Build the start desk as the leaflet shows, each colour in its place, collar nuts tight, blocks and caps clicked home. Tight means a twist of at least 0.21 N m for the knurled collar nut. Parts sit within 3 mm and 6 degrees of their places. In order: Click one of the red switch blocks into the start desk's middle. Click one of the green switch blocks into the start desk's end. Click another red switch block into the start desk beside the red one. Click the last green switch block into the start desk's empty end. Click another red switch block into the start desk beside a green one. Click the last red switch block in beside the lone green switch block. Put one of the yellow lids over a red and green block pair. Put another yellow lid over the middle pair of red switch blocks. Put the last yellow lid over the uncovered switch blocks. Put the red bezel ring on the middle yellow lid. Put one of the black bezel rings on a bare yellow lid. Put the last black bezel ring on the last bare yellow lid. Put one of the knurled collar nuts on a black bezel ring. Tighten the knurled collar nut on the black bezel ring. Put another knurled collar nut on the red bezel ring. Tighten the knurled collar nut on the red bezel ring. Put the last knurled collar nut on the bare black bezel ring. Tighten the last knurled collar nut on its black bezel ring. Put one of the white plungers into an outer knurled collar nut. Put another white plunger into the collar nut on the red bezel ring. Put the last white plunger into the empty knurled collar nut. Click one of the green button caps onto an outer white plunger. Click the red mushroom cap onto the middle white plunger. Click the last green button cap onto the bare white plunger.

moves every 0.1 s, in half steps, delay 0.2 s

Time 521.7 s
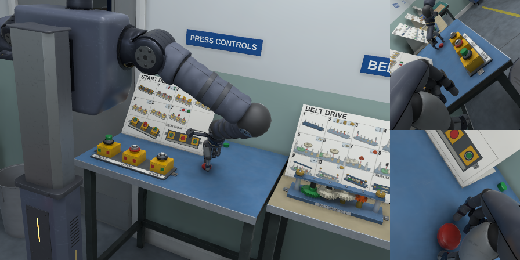C522 R527666578500600500493500600034t515513625i515580625m506544574r490540566l479539560e548582485 L369629632523596486417526549019t515477625i515430625m506457574r490459566l478461559e306567588

hold
R502500501t500505500i500495500
R503500499
Rt500505500i500495500
Rt500505500i500495500
Rt500505500i500495500
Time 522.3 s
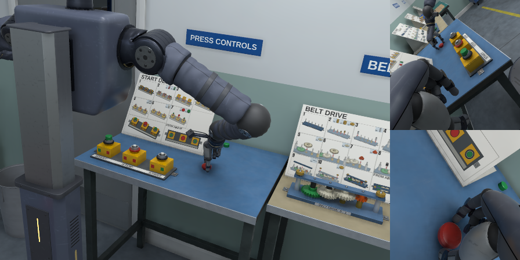C522 R527667578500600500493500600028t515517625i515576625m506544574r490540566l479539560e548582485 L369629632523596486417526549019t515477625i515430625m506457574r490459566l478461559e306567588

Rt500505500i500495500
Rt500504499i500497499
Rt501510498i501491498m500500498r500501498l500501498
Rt501516496i502485496m500500497r500500497l501500497
R500496500t501517496i502483496m500500497l501500497
R500490500t501517496i502482496m500500497r500500497l501500497
R502486501m500500497r500500497
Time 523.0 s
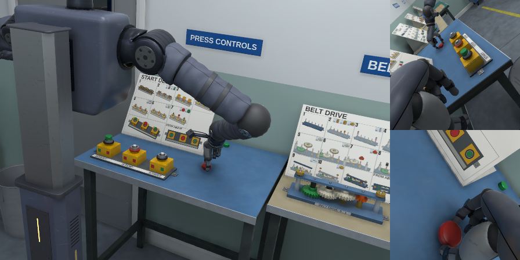C522 R527667578500600500493500600021t515522624i516572625m506544572r491540563l479539557e548582485 L369629632523596486417526549019t515477625i515430625m506457574r490459566l478461559e306567588

R500482500m500500497r500500497l500500498
R500478500t501517496m500500497r500500497l500500498
R503476499
R500484500m500500497r499501498l500501498
hold
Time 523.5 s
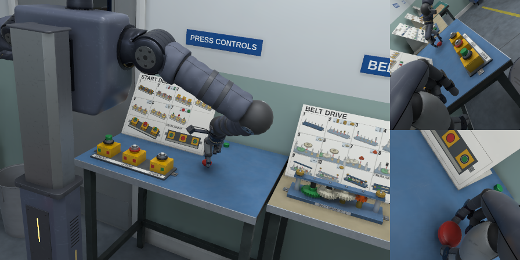C522 R527662578500600501493499600020t515522624i516571625m507544567r491540559l479539554e549580485 L369629632523596486417526549019t515477625i515430625m506457574r490459566l478461559e306567588

Rm500500497r500501498
Rm500501498r500501499l500501499
R500498500
R492482498
R483466498m500501499r500501499l500501499
R466454500
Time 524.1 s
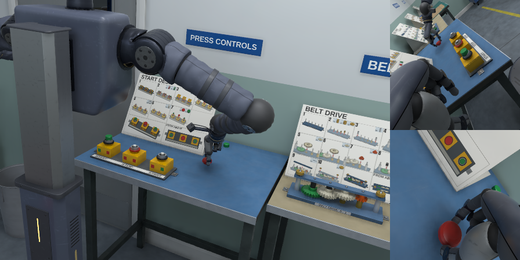C522 R527661578500600501493499600021t515522624i516571625m507545563r490541557l478541552e550578485 L369629632523596486417526549019t515477625i515430625m506457574r490459566l478461559e306567588

R449450502
R434456501
R421464503
R412468503502500501500
R409470501
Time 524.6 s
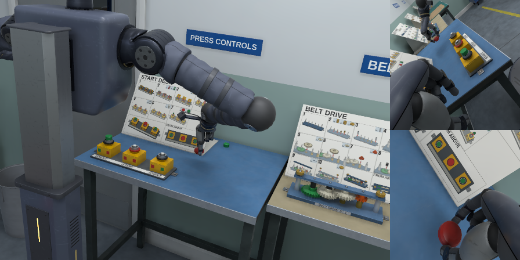C522 R516649578500600501493499600021t515522624i516571625m506545562r490542556l478542551e550577484 L369629632523596486417526549019t515477625i515430625m506457574r490459566l478461559e306567588

R407472500
R406476502e466562534
R405484504501500498500
R405492504
R403498503
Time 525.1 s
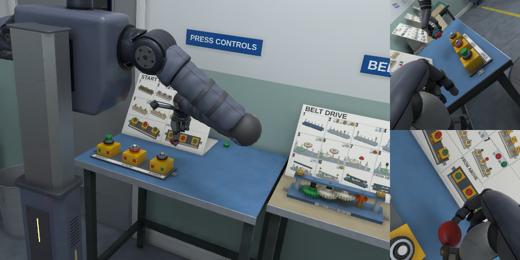C522 R491641578500600502493498600021t515522624i516571625m506545562r490542556l478542551e542592490 L369629632523596486417526549019t515477625i515430625m506457574r490459566l478461559e306567588

R405500504
R412506503
R424510503
R442512503
R461512502
